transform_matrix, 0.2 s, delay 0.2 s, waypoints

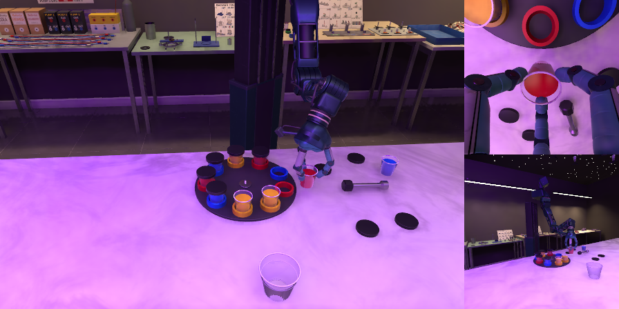R 416 -344 94, 1 0 -100, -4 100 0, 43, tips 0 -30 152, 25 14 152, -26 15 152. Base. Camera 855 -1057 671, -62 57 -54, 68 73 0
matrix: -0.999 -0.038 0.007 0.416 -0.038 0.999 0.004 -0.344 -0.007 0.003 -1.000 0.094; gripper: 0.043; thumb: 0.000 -0.030 0.152; index: 0.025 0.014 0.152; middle: -0.026 0.015 0.152
base: 0.000 0.000 0.000

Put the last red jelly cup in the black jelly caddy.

matrix: -0.996 0.093 0.001 0.383 0.093 0.996 -0.003 -0.362 -0.001 -0.003 -1.000 0.091; gripper: 0.028; thumb: 0.000 -0.020 0.149; index: 0.011 0.006 0.147; middle: -0.012 0.007 0.147
base: 0.001 0.000 0.000
